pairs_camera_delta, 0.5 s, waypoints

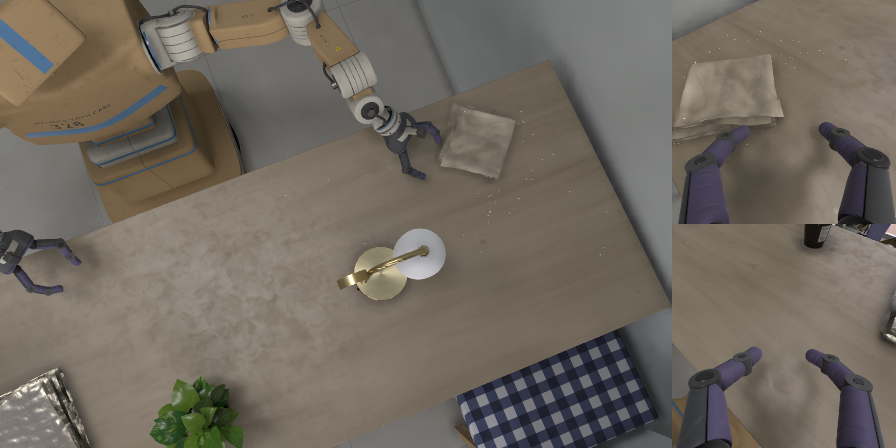R -592 110 1097, 62 47 63, -51 85 -14, 50, tips 0 -33 146, 0 33 146. L 222 -160 1193, 68 39 61, -40 91 -13, 80, tips 0 49 146, 0 -48 147. Camera 1937, 0 -17 -99

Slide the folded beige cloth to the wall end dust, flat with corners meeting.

R: position x=+0 y=+0 z=+0 grip=+1 thumb thumb_x=+0 thumb_y=+0 thumb_z=+0 index index_x=+0 index_y=+0 index_z=+0 | L: position x=+8 y=+3 z=+1 rotation rx=+3.0 ry=+1.5 rz=+0.6 grip=-34 thumb thumb_x=+0 thumb_y=-14 thumb_z=+0 index index_x=+0 index_y=+23 index_z=+0
